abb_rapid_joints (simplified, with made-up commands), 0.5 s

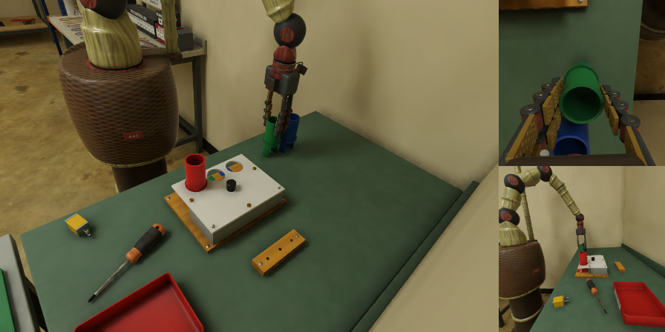R joints -50 21 32 94 0 33 123, 384 422 120, 0 0 -100, -95 -30 0, 48. Torso joints 300. Base. Camera 1033 8 581, -68 36 -64, 40 91 9
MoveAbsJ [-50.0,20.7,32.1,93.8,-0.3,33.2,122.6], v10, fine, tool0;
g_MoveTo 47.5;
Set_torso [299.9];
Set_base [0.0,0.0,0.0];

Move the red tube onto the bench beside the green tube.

MoveAbsJ [-50.0,21.1,32.1,93.5,-0.3,33.3,123.1], v10, fine, tool0;
g_MoveTo 67.7;
Set_base [0.2,-0.1,0.0];
